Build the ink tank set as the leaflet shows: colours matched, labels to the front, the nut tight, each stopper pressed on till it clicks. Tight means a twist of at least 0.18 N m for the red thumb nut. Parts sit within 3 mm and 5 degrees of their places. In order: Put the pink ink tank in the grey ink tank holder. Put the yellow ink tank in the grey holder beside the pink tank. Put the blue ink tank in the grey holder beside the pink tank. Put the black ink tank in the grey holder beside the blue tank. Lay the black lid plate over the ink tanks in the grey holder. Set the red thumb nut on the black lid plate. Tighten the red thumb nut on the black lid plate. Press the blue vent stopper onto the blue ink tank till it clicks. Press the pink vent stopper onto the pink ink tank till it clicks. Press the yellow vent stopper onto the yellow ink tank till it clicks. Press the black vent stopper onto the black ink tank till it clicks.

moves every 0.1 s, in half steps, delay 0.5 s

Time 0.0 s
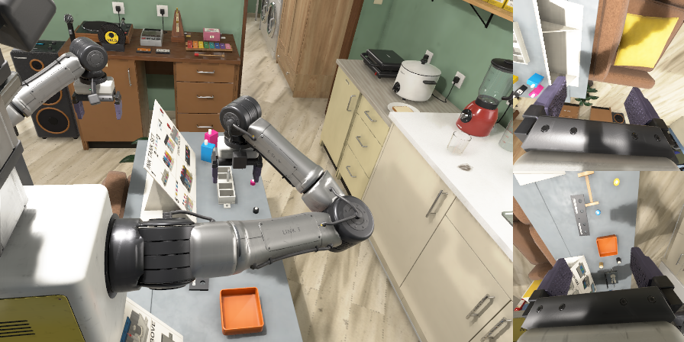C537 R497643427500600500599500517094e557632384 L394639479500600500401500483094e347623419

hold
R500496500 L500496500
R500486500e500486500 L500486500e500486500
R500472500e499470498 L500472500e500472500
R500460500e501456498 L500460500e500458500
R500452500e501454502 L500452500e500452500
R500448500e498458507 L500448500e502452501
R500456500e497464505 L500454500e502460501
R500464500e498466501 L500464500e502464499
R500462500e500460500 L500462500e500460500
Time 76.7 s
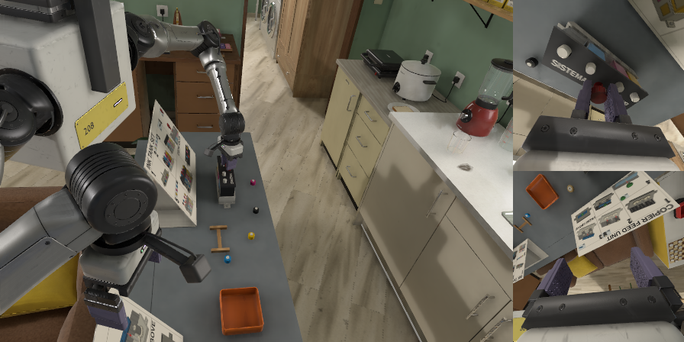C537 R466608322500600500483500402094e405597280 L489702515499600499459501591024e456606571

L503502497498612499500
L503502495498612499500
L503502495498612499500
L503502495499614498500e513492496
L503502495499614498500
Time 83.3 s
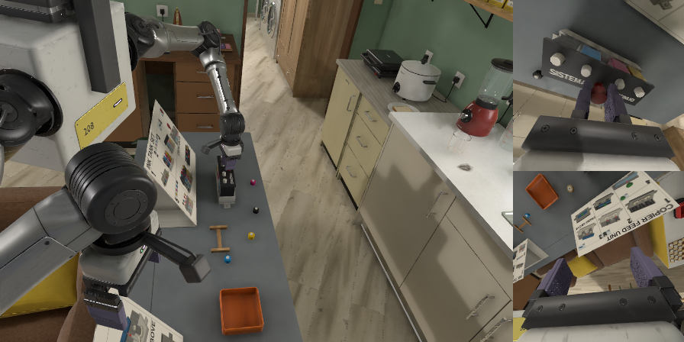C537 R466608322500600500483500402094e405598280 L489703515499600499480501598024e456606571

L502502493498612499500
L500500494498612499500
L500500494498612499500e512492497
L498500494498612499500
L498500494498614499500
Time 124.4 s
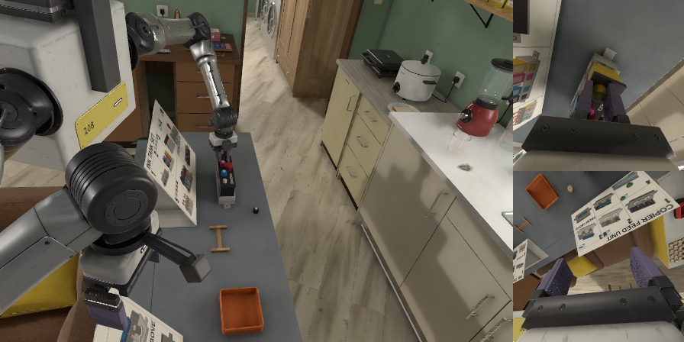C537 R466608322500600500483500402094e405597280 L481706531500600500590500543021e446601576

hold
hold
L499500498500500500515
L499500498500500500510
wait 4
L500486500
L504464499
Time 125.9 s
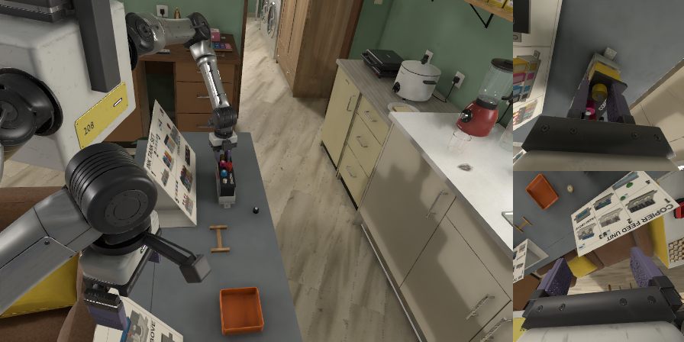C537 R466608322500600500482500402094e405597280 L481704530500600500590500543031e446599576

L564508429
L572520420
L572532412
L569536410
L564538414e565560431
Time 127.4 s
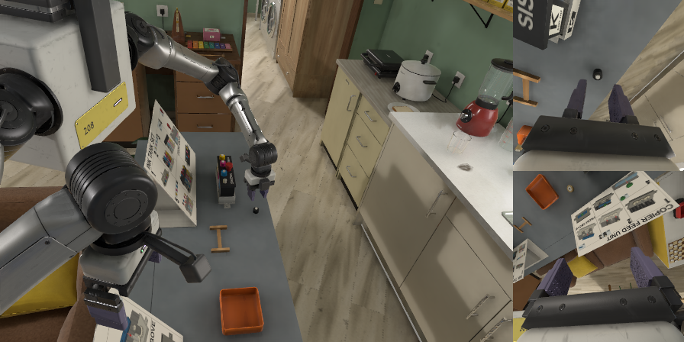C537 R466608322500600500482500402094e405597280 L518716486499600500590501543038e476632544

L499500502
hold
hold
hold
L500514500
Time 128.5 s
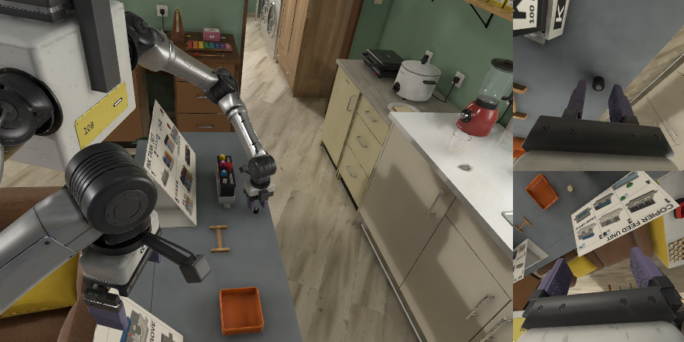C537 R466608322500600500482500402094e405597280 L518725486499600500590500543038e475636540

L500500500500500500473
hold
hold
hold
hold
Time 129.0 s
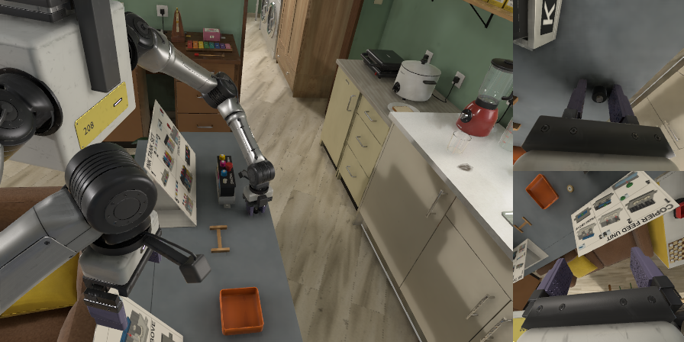C537 R466608322500600500482500402094e405597280 L517730486499600500590500543038e475638539

hold
hold
hold
L500494500
L500470500
L500442500
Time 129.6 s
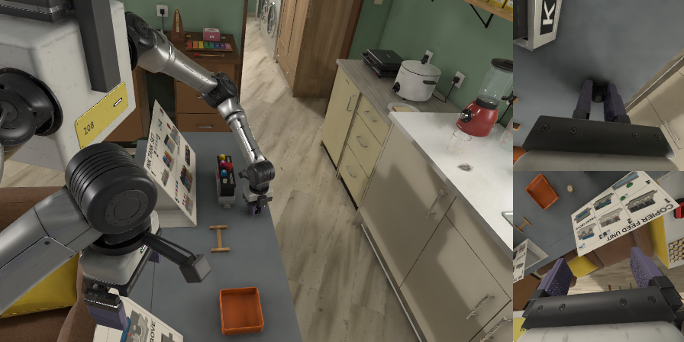C537 R466608322500600500482500402094e405597280 L517730486499600500590501543021e475638539

L492424502
L481420506
L464426513e489456547
L449436519
L429448527
L414458532
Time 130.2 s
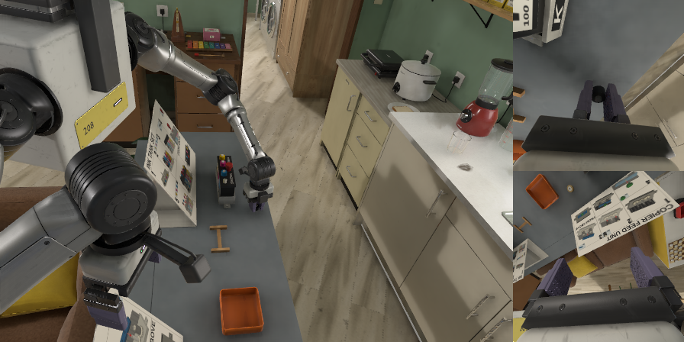C537 R466608322500600500482500402094e405597280 L517719486500600500590500543021e475633544

L408470534
L413482530
L435502521
L462516513
L485516505
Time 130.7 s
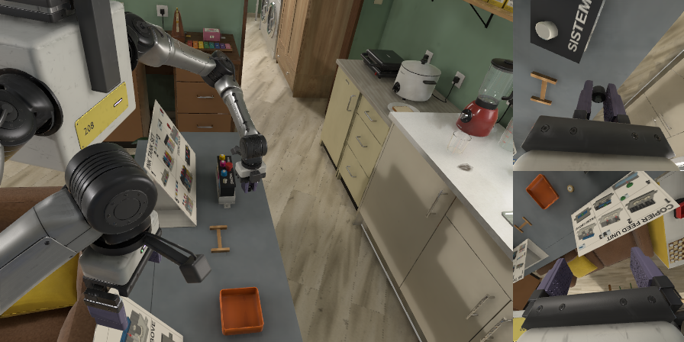C537 R466608322500600500482500402094e405597280 L502702491500600500590500543021e467622558

L495506504
L499500502
hold
hold
L498500501
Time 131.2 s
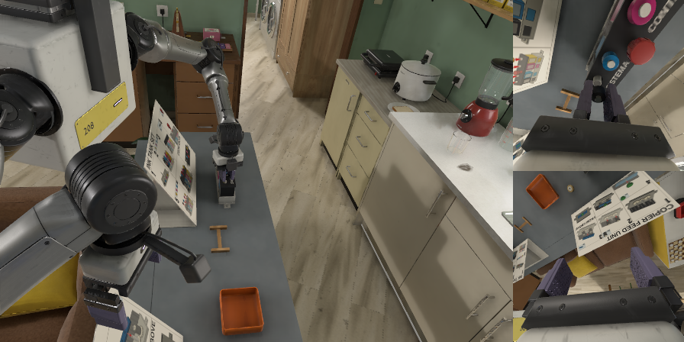C537 R466608322500600500482500402094e405597280 L487702496499600500590501543021e460619564

hold
hold
hold
hold
L499500502499500498500
L499502502
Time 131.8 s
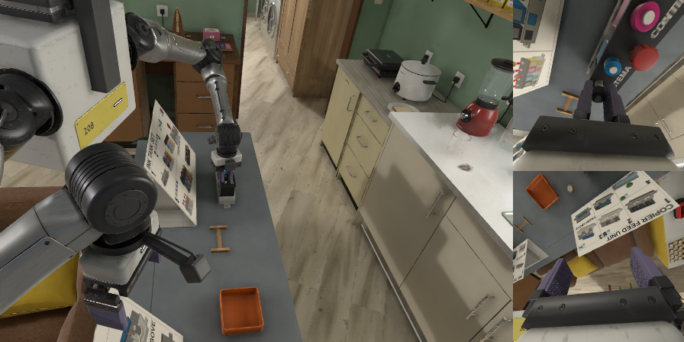C537 R466608322500600500482500402094e405597280 L487703497499600500590501543021e459618564

L499506502
L500508500
L500510500
L500512500
L500514500
L498514501
L498514501
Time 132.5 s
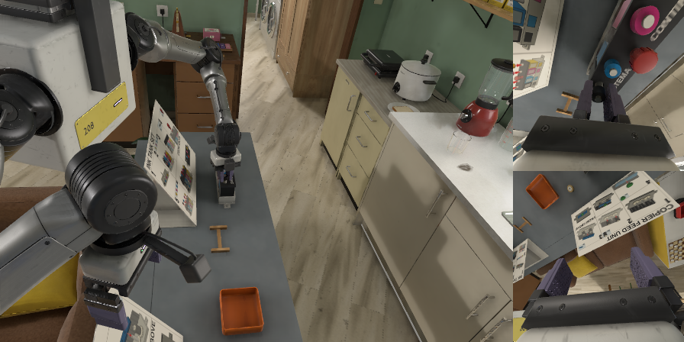C537 R466608322500600500482500402094e405597280 L486703497500600500590500543021e459619564

L498514501
L498500501
L498502501
hold
hold
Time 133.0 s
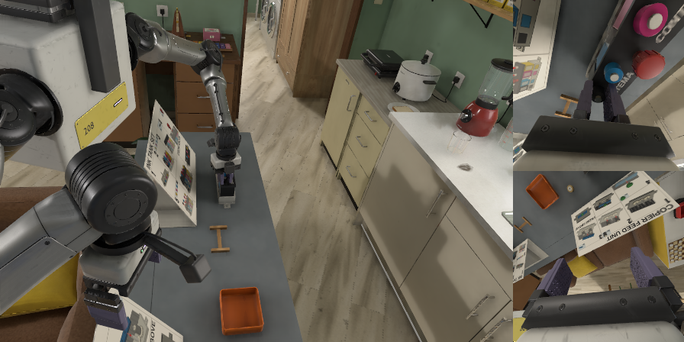C537 R466608322500600500482500402094e405597280 L487706497500600500590500543021e459620564

hold
hold
L498502501500500500514
L498502501500500500510
hold
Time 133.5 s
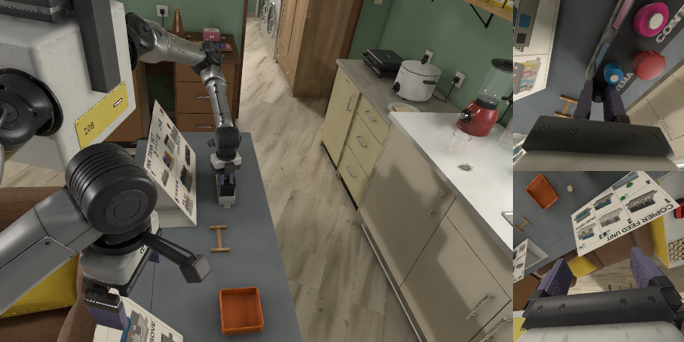C537 R466608322500600500482500402094e405597280 L487706497500600500590500543021e459620564

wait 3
L500494500
L497474505
L493450512
L484430532
L476422547
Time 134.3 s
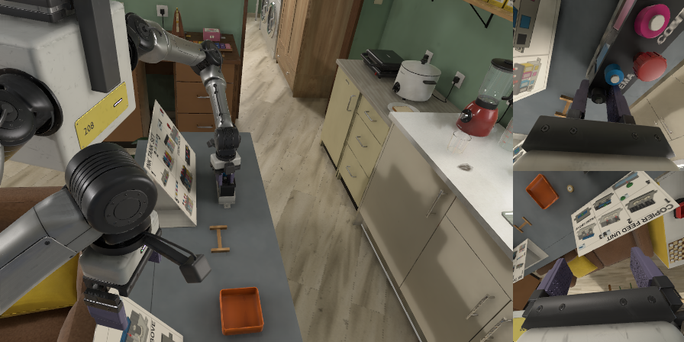C537 R466608322500600500483500402094e405597280 L486707497500600500590500543031e459620564

L473428558
L473438558
L479452548
L486466531
L492484515
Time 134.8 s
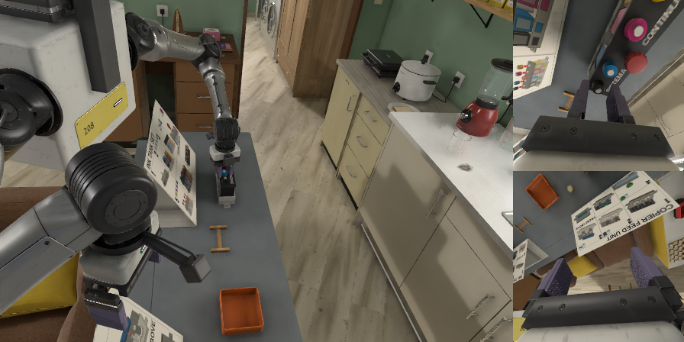C537 R466608322500600500482500402094e405597280 L484695502501600500590500543031e454609571

hold
hold
hold
hold
hold
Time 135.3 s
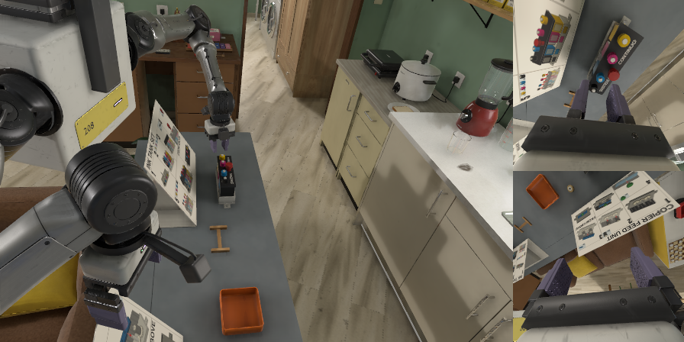C537 R466608322500600500482500402094e405597280 L479681514501600500590500543031e445594577

hold
hold
hold
hold
hold
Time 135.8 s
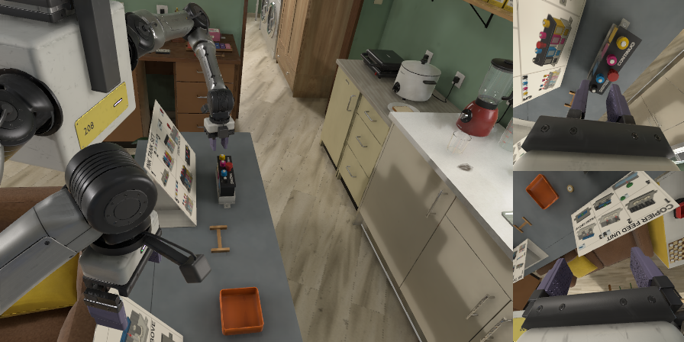C537 R466608322500600500482500402094e405597280 L478681514500600500590500543031e445594577

hold
hold
hold
hold
hold
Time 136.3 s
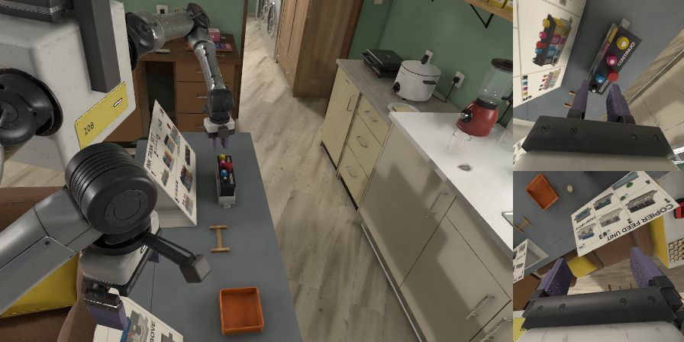C537 R466608322500600500482500402094e405597280 L478681514500600500590500543031e445594577

done
